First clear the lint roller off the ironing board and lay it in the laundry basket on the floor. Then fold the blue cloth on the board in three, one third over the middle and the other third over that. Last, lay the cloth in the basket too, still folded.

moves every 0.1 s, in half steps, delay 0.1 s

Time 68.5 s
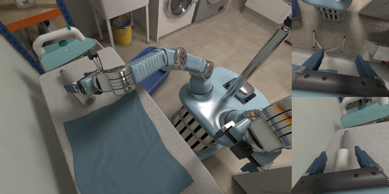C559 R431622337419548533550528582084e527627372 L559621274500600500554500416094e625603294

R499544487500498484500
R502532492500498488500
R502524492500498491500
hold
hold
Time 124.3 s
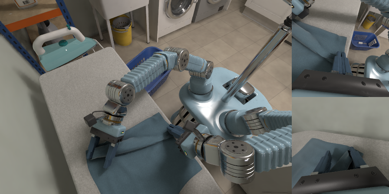C559 R459634269466551421411509544056e530625372 L518634296448564556573500569002e625606288

hold
R500490504
R499482507499500503496
R502478512500498504500
R505476518503496505491
R506474527504494507500
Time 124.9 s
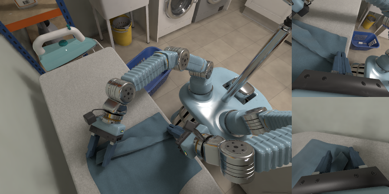C559 R459631270466550421410508543045e530624373 L518634296448564556573500568002e625606288

R506470531505494509497
R505472529505494509500
R504480519504494507500
R501488511
hold
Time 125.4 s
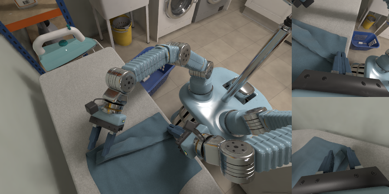C559 R459626276467551421408500539040e531622376 L518634296448564556573500569002e625606288

hold
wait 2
R498500501500502500503 L502496503500500500514
R494502501 L502494503500500500526
R491504500500504500497 L501492502
R488506500499504498493 L501488502500500500511
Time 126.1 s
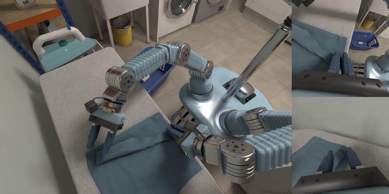C559 R459626276466551421408500540043e530622376 L518634296448564556573500569026e625606288

R487508498499504498500 L496484505500494500500
R486508499499504498500 L489478509500484500504
R486508499499506498500 L479474516500474500500
R486506499499506498500 L475472521500468500500
R486506499497506499500 L470480524500466500500
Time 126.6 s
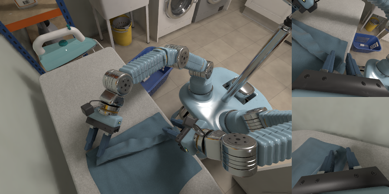C559 R455629275464552422410502543036e529625374 L515630298441564549564499577034e626604291

R486508499497504499496 L468488525500464500500
R488510500499504498500 L468496525502464499500
R490508499499504498500 L469502527502464499505
R490506499499506498500 L466510526502464499500
R488506500 L466516526501466502497
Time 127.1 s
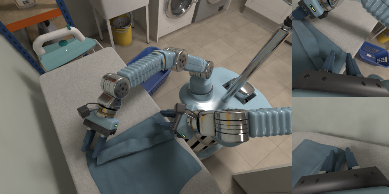C559 R452632275461551423412504547032e528627372 L507629304430565530538498592039e627603295

R491504500500504500500 L473518522501472502500
R493504499500504500503 L482514517501478502500
L492506511
R500498500500500500497 L498502505500496500500
hold
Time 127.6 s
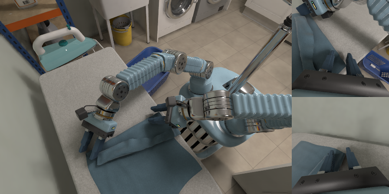C559 R449633274459551424413504549035e527628371 L502632308425564518520497598036e626602297

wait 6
R503496501
hold
hold
L503496501
hold
hold
R506502503 L503502501496504500500
R507508505 L504506500489508501500
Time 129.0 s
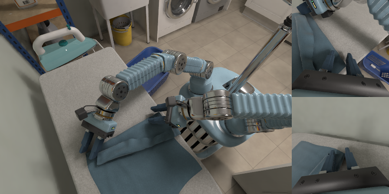C559 R449633274460551424413504549030e527628371 L502632308425564517520497598036e626602297

R507508505501500502500 L504508500
R505508504 L503506501
hold
hold
hold
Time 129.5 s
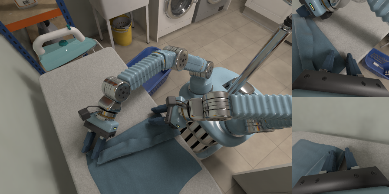C559 R450635275459551424413504549030e528625373 L502634308425564517524502597036e626602297

R500500500500500500494 L501500502500500500490
R498500501500500500489 L501500502500500500490
L501500502500500500493
R497502504502500499493 L501500502500502500490
R497500504
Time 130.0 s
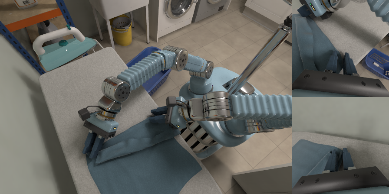C559 R450635275459551424413504549013e528626373 L502634307425564517524502597017e626602297

R496500505500500500496 L502500503502500499492
hold
hold
R497502502
R497502502503500501495 L502500503499500498497
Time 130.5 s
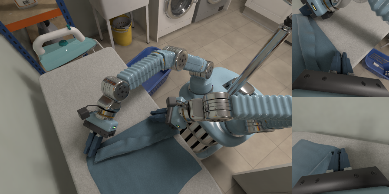C559 R450635275460551424413504549007e528626374 L502634307425564517524502597008e626602297

hold
R497502502
hold
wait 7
R500488500 L503488501
R503474496499500503500 L503472498
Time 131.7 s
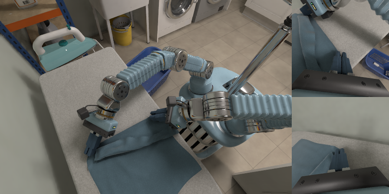C559 R450635275460551424413504548002e528627373 L502634307425564517524502597006e626602297

R509456491494500506500 L507454492502504503500
R514444488488500507500 L511440487501506506500
R515430485483500510500 L515432485502508508500
R513422486479500512500 L516424488502508508500
R512414489476500514500 L516420488504508507500
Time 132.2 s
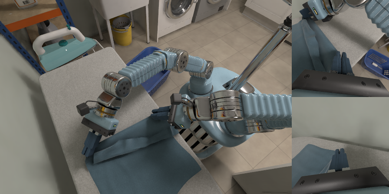C559 R452623272458543420412503548002e530626371 L504622305424561521528502596006e628602296

R512412493475500512500 L517416490503508505500
R510414497476500511500 L515416494501508506500
R507420501478500510500 L511418499502508508500
R504426507479500512500 L508424502502508508500
R502436512479500512500 L505432509504508507500
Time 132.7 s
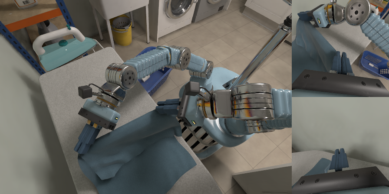C559 R454603271455523414412504547002e531623373 L507602302422556527534502594006e625603296

R501448513483500510500 L502446512504508507500
R500458512488500507500 L500460512504508507490
R501474506 L501476506
hold
hold
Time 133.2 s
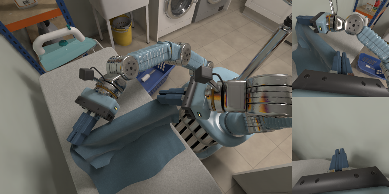C559 R455593273454511412412504547002e532622376 L507592304421551532539501592006e622603296

hold
hold
hold
hold
hold
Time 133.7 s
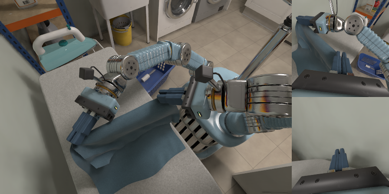C559 R455593273454511412412504547002e532621376 L507592304421551533539501592005e622603296

hold
hold
hold
hold
hold
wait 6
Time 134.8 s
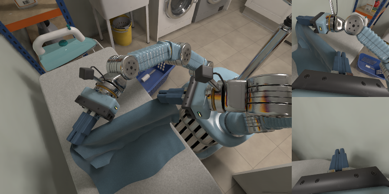C559 R455593273454511412412504547002e532621376 L507592304421551532539501592002e622603296

hold
hold
R493498513502502499500 L494496515
R484496529 L486494528
R470496553503500498500 L472496552
R459498566e471506534 L462496567
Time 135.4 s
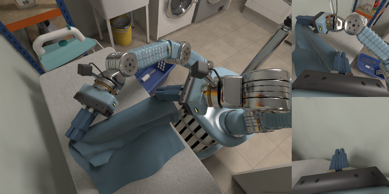C559 R452592278453512412412504547002e531621378 L504592309421551532539501592002e619603298

R453498572e469510535 L456498573
R457498566e473510529 L459496566
R468500545 L471496551
R482500521
R509500483 L511498487
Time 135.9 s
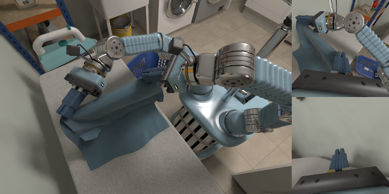C559 R443592292454513412412504547002e526622385 L496592322421552532539502592002e611604303

R534502446 L534498451
R554502417 L555494423
R559502409497500502500 L564494414
R552498425 L556496428
R540498445497502502500 L543498446
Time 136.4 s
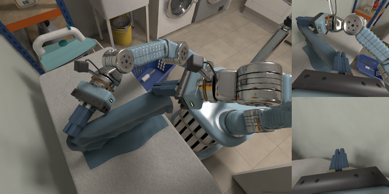C559 R454593275454512412412504547002e531622376 L506591306420551532539502592002e621603297

R521496472 L523498471
R509498491
hold
hold
hold
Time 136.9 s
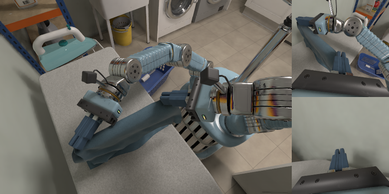C559 R457593271453511412412504547002e532622374 L509592302421551532539501592002e623603296

R499498503
hold
hold
hold
hold
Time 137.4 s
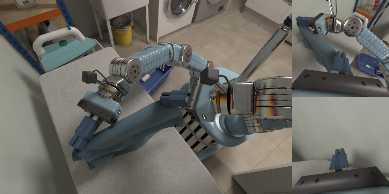C559 R457593271453511412412504547002e532622374 L509592302421551532539501592002e623603296

hold
hold
hold
hold
hold
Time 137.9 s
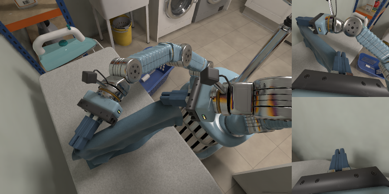C559 R457593271453511412412504547002e532622374 L509592302421551532539501592002e623603296

hold
hold
hold
hold
hold
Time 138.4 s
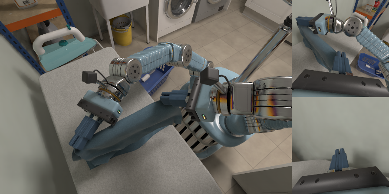C559 R457593271453511412412504547002e532622374 L509592302421551532539501592002e623603296

hold
hold
hold
R490498515 L493498516
R478498531 L478500531
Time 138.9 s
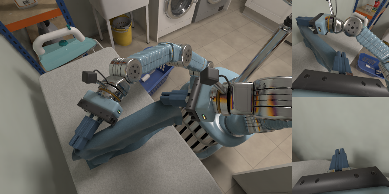C559 R456593271453511412412504547002e532622374 L509591302421551532539501592002e623603296

R459500553502500499500 L464502555499502498500
R447502569505502497500 L454504569498504497500
R443506578506502499500 L448506579497506495500
R445510581506502499500 L446512583497506495500
R449522577507502496500 L448522579498506497500
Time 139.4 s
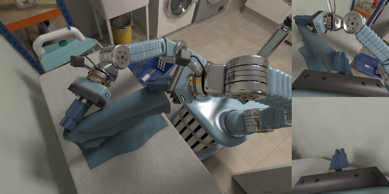C559 R445594287453515413412504548002e527622382 L497593318423554534542502591002e610605301

R451532571510504494500 L452532573498504497500
R458544560515504494500 L460542564500504496500e459512514
R462550556517504493500 L465548556499506494500
R469546543514502492500 L473544542500506496500
R476538532512502493500 L479534532498506497500
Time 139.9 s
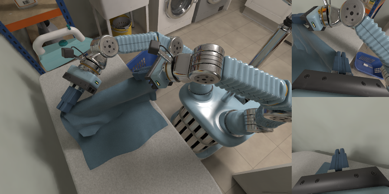C559 R435604301452527416414504551002e523623388 L487604333427558536545502589002e601607305

R488522516 L488520520
R497508506
R501500502
L503498501
hold
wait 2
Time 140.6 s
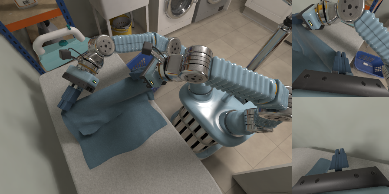C559 R433608303452530418414504551002e522624389 L485607335428559537547502588002e600608306

R495514507505502497500 L495516512499502498500
R486532517509502495500 L485536522498504497500
R479552523514502492500 L477554533497504495500
R478560526516500491500 L480560534
R481564527516500491500 L483564535498500497500
R482564529515500494500 L485564531
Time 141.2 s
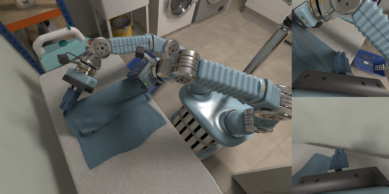C559 R429618308453540421415504552002e520627389 L481618341430561537548502588002e597609308

R484560525513500495500 L487560530498500497500
R487552521510500494500 L490552524
R490542515510502494500 L494540517500500496500
R496530509510502494500 L499530510
R502514503 L503514505
